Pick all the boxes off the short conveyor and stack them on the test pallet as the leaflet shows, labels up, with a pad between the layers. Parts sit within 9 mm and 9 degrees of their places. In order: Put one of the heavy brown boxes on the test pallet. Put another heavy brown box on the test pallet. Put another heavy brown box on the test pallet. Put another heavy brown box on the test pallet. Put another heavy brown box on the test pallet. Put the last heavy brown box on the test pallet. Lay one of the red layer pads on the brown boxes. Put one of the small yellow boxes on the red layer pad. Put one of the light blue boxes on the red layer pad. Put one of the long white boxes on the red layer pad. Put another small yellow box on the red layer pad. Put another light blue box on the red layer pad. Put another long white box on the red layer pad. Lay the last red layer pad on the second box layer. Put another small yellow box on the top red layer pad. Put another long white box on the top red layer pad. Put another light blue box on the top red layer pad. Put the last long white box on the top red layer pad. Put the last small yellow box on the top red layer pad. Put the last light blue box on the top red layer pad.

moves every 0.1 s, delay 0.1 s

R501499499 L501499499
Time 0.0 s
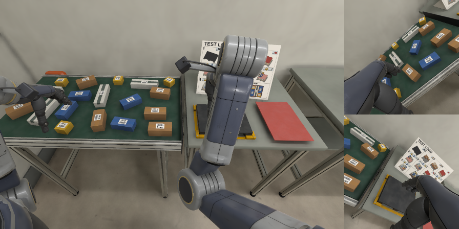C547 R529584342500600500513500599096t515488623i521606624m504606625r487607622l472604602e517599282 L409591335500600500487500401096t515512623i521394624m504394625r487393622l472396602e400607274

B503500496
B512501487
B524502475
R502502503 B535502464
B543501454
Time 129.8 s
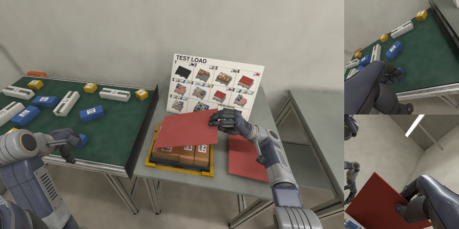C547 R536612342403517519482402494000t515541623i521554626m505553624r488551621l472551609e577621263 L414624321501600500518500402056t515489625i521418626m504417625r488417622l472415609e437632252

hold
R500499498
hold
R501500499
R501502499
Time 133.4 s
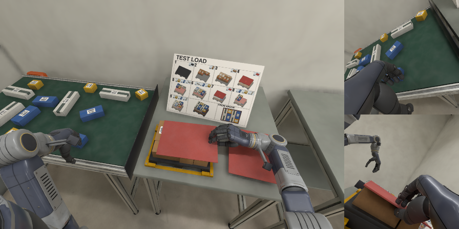C547 R540637340417554515447416509006t513533625i521554625m504555624r488552622l472551609e583620261 L414624321501600500518500402056t515489625i521418626m504417625r488417622l472415609e437632252

hold
Rt501509498i499494498m500499500r500497499
Rt500503499i500498499r500499500
Rt500499500i500501500m500501500r500501500l500501500
Rt500498500i500502500m500502500r500502500l500502500
R500499499500500500500t500497500i500503500m500504500r500504500l500504500
R500499499t500496500i500504500m500505500r500504500l500505500
Rt501495500i500511500m500507501r501509499l500510500
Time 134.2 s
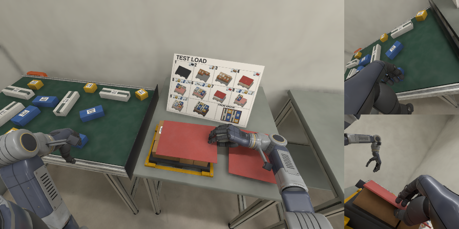C547 R540638340417554515446416509011t514531625i521556626m504557624r487555622l472553609e583620260 L414624321501600500518500402056t515489625i521418626m504417625r488417622l472415609e437632252

Rt501498500i500508500m500506501
Rr500508499l500508501
Rl500506501
Rm500501500
hold
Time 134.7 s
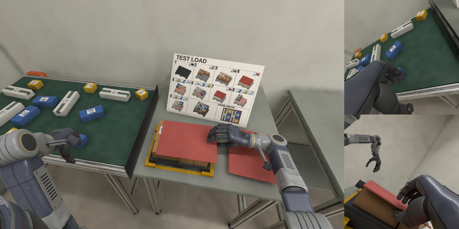C547 R540637340417554515446416509022t515528625i521565626m504565625r488565621l472565609e583620261 L414624321501600500518500402056t515489625i521418626m504417625r488417622l472415609e437632252

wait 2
R501499499
R504499498
R508499496
R510499495
R511498495
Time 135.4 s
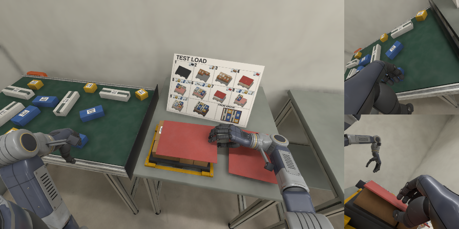C547 R543637339417554515446416509023t515528625i521565626m504565625r488566621l472567610e584620260 L414624321501600500518500402056t515489625i521418626m504417625r488417622l472415609e437632252

R511497496
R508494497
R503492498
R500493499
hold
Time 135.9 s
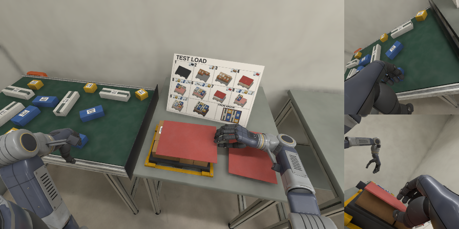C547 R547635338417554515446416509023t515528625i521565626m504565625r488566621l472567610e585620259 L414624321501600500518500402056t515489625i521418626m504417625r488417622l472415609e437632252

R500498499
hold
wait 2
R499499500
R497498500
R496498501
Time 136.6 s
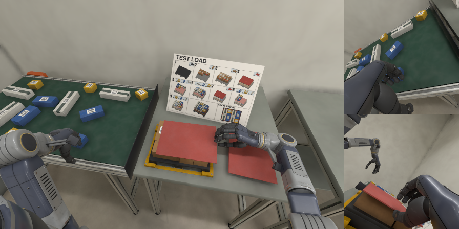C547 R546634338417554515446416509023t515528625i521565626m504565625r488566621l472567610e585620259 L414624321501600500518500402056t515489625i521418626m504417625r488417622l472415609e437632252

R494498501
R493499501
R493500500
R493500500
R493499500
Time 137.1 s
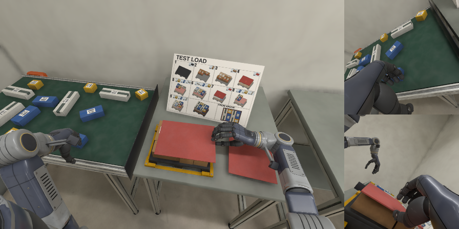C547 R543634339417554515446416509023t515528625i521565626m504565625r488566621l472567610e584620260 L414624321501600500518500402056t515489625i521418626m504417625r488417622l472415609e437632252

R493499500
R494500500
R495500500
R495500499
hold
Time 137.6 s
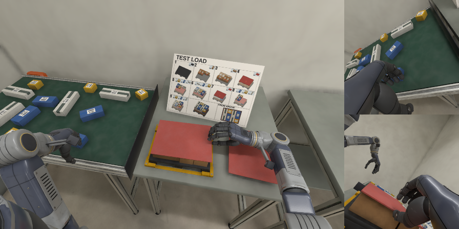C547 R540634340417554515446416509023t515528625i521565626m504565625r488566621l472567610e582621260 L414624321501600500518500402056t515489625i521418626m504417625r488417622l472415609e437632252

R498499499
hold
hold
hold
R504499498
R509498497
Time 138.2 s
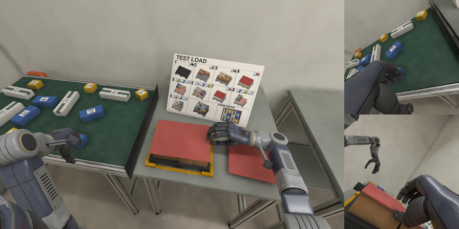C547 R539634340417554515446416509023t515528625i521565626m504565625r488566621l472567610e582621259 L414624321501600500518500402056t515489625i521418626m504417625r488417622l472415609e437632252

R517494496
R524489495e512495498
R529480494500501500500
R531474493500503499500
R532476489500508498500
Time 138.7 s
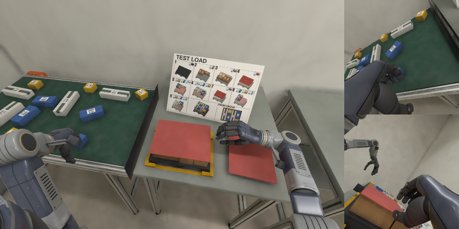C547 R549629338417554515447416510023t515528625i521565626m504565625r488566621l472567610e586619258 L414624321501600500518500402056t515489625i521418626m504417625r488417622l472415609e437632252

R532482485499513498500
R529489484499516498500
R525494485499516497500
R524496486499516497500e490509473
R524496486499517497500
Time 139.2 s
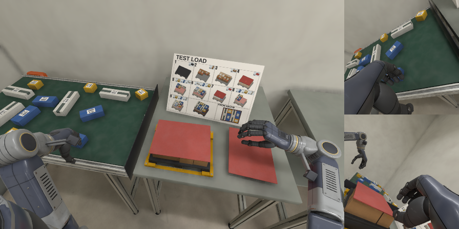C547 R567621331427559535447419525023t515528625i521565626m504565625r488566621l472567610e584625243 L414624321501600500518500402056t515489625i521418626m504417625r488417622l472415609e437632253

R523495485498517497500
R522495485498517498500
R522495486498517498500
R522495486498516497500
R522495485498516497500
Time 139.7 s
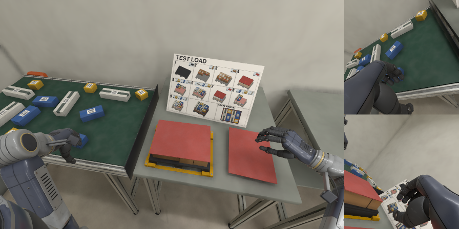C547 R581619324445564554455423545023t515528625i521565626m504565625r488566621l472567610e574630233 L414624321501600500518500402056t515489625i521418626m504417625r488417622l472415609e437632252

R523496485497517498500
R523496486497517498500
R522495487497516498500
R520495488498515499500
R518496489498513499500
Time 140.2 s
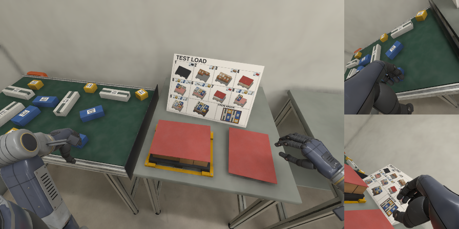C547 R593617318464568564467427559023t515528625i521565626m504565625r488566621l472567610e567632230 L414624321501600500518500402056t515489625i521418626m504417625r488417622l472415609e437632253

R514497492498511499500
R510497493499508499500
R506498495499505499500
R504499497499503500500
hold
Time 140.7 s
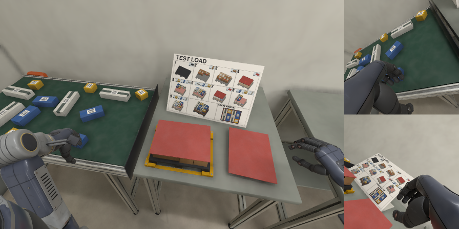C547 R600616314478571567477429567023t515528625i521565626m504565625r488566621l472567610e563632230 L414624321501600500518500402056t515489625i521418626m504417625r488417622l472415609e437632253

hold
R500499499
hold
B500501499
B499507492
B497518479
B496531465
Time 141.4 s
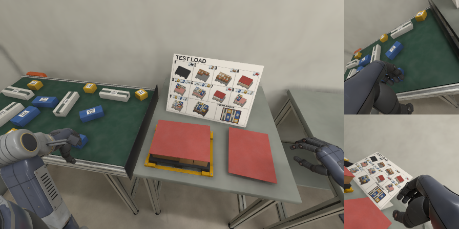C547 R601616314478571567478429567023t515528625i521565626m504565625r488566621l472567610e562632230 L413624321500600500518500402056t515489625i521418626m504417625r488417622l472415609e436632252

B495543452
B495552441
B495558434
B495561430
B494562429
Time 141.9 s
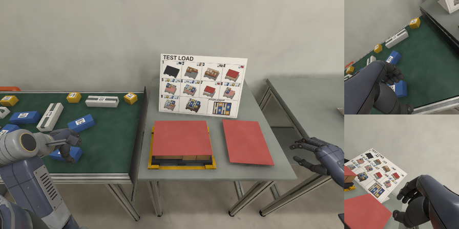C546 R601615314478571567478429567023t515528625i521565626m504565625r488566621l472567610e560632228 L413624322501600500518500402056t515489625i521418626m504417625r488417622l472415609e435632255

B494560432
B495554438
B496546447
B496536458
B497524472
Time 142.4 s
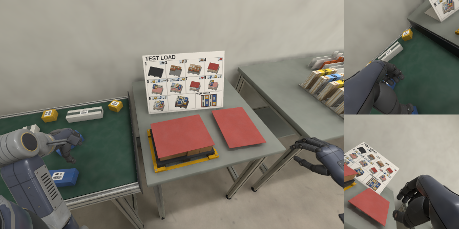C546 R602615314478571567478429567023t515528625i521565626m504565625r488566621l472567610e564632230 L414624322501600500518500402056t515489625i521418626m504417625r488417622l472415609e438632253

B498511487
hold
hold
hold
hold
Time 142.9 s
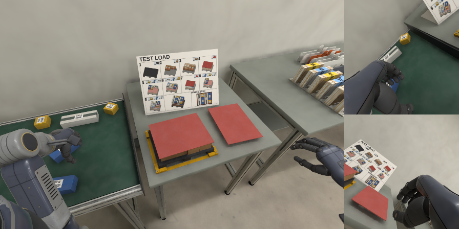C547 R601616314478571567478429567023t515528625i521565626m504565625r488566621l472567610e562632230 L414624322500600500518500402056t515489625i521418626m504417625r488417622l472415609e436632253

hold
hold
hold
hold
L500500504500501500500t500507500i500493500m500493500r500493500l500494499
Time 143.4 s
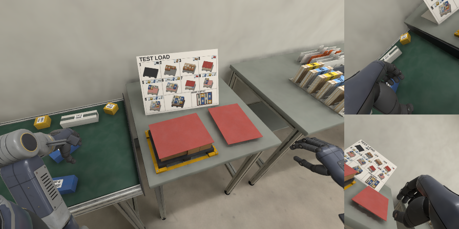C547 R601615314478571567478429567023t515528625i521565626m504565625r488566621l472567610e563632230 L414624321501600500518500402056t515489625i521418626m504417625r488417622l472415609e437632253

L500501510500502500500t500510500i500490500m500490500r500490500l500492498
L500502518500503500500
L501503526500504500500m500496500l500496499
L502504535500506500500
L502504542501507500500
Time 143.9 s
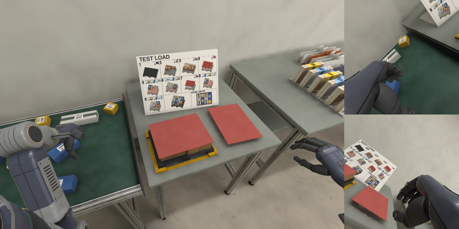C547 R601615314478571567478429567023t515528625i521565626m504565625r488566621l472567610e563632230 L414625331501600499512499401076t515498625i521408626m504408625r488407622l472406607e432630259

L502506547501508500500
L502507550501509500500
L502507551501509501500
L501506551501509501500
L502505552501509500500
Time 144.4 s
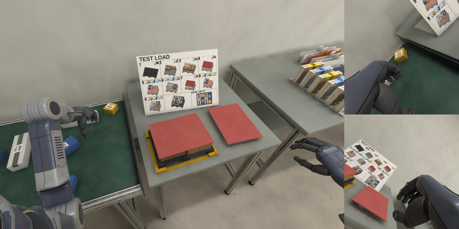C547 R601615314478571567478429567023t515528625i521565626m504565625r488566621l472567610e563632230 L415629355500600499498499400076t515499625i521408626m504408625r488407622l472406607e425624271

L503505552501508500500
L504506551502508500500
L504507549502509500500e493473531
L503507549501509500500
L501508548501508501500
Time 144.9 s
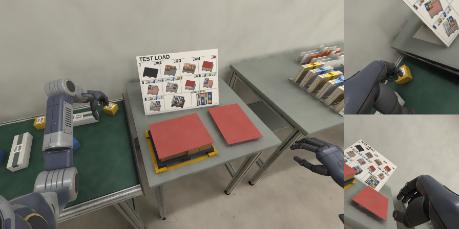C547 R601616314478571567478429567023t515528625i521565626m504565625r488566621l472567610e562632229 L417633386500600499480499402076t515499625i521408626m504408625r488407622l472406607e419608293

L500514542502507501500
L500519532502506500500
L501523519
L501525508
L501523502
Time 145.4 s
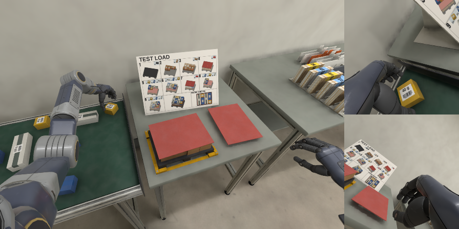C547 R601616314478571567478429567023t515528625i521565626m504565625r488566621l472567610e562632229 L418641403500600499470499405076t515499625i521408626m504408625r488407622l472406607e422595304

L501518500501501500500
L500511499
L500506499
hold
hold
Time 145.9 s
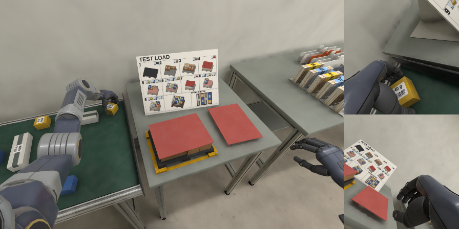C547 R601616314478571567478429567023t515528625i521565626m504565625r488566621l472567610e562632229 L418651404500600500469500405076t515499625i521408626m504408625r488407622l472406607e424595305

hold
hold
hold
L499499498
hold
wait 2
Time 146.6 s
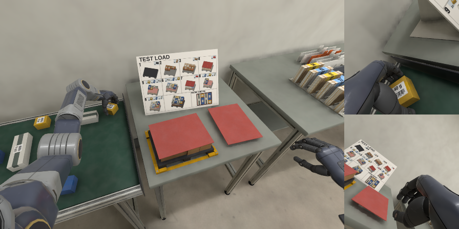C547 R601616314478571567478429567023t515528625i521565626m504565625r488566621l472567610e562632229 L418651404500600500469500405076t515499625i521408626m504408625r488407622l472406607e424595305

Lt500493500i500508500m500508500r500508500l500508502
Lt500489500i500511500m500512500r500511500l500511502
Li500511500m500512500r500511500l500508501
Lt500491500i500505500m500505500r500505500l500505500
Lt500498500i500505500m500504500r500505500l500504500
Lt500498500l500504500
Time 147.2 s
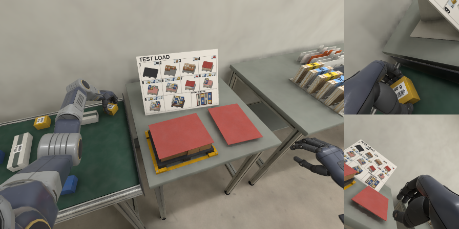C547 R601616314478571567478429567023t515528625i521565626m504565625r488566621l472567610e562632229 L418651404500600500469500405053t515487625i521419626m504420626r488419622l472417609e424595305

Li500502500m500501500r500506500l500505500
Lt501490499i499504500m500502500
Lt501483498i499507499m500503499r500502499
Lm500504499r500502499
Lt500482497i500510498m500507498l500504500
